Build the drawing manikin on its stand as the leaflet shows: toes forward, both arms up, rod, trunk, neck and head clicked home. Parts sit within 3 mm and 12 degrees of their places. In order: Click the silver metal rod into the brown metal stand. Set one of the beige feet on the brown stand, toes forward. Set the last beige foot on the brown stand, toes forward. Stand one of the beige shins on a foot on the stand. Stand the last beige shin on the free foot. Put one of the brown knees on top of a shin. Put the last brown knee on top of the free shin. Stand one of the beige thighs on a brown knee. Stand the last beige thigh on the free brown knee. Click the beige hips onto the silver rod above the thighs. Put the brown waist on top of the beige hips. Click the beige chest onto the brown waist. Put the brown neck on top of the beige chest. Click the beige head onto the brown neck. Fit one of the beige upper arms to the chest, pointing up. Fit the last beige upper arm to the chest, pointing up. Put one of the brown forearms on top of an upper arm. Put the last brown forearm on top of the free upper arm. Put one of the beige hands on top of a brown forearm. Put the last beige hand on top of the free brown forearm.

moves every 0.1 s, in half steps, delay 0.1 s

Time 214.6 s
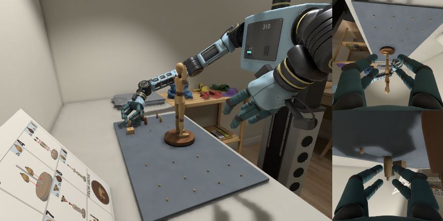C520 R453582451470550419594500465018t518483631i519517631m481518631r481482631e538529516 L543540351472574561409500458041t518528631i519471631m481472631r481528631e635497321

Rt500504500m500496500r500504500
Rt500501500i500498499m500499500r500501500
Rt500503499i500494498m500497499r500503499
hold
Rt500504499i500493498m500496499r500504499
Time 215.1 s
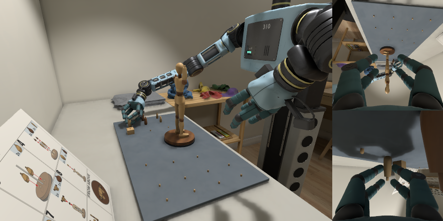C520 R453582451470550419594500465014t518485631i519515631m481514630r481486631e538529516 L543540351472574561409500458041t518528631i519471631m481472631r481528631e635497321

hold
hold
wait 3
R502500502
hold
hold
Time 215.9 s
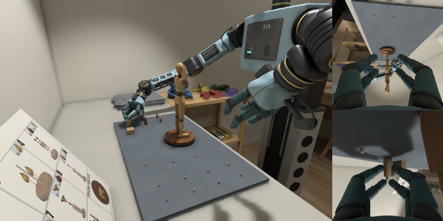C520 R453582451470550419594500465013t518485631i519514631m481510629r481490630e538529516 L543540351472574561409500458041t518528631i519471631m481472631r481528631e635497321

R504484501
R506466501500496500500
R516438497500490500500
R527416491500482500500
R542400486500478500500
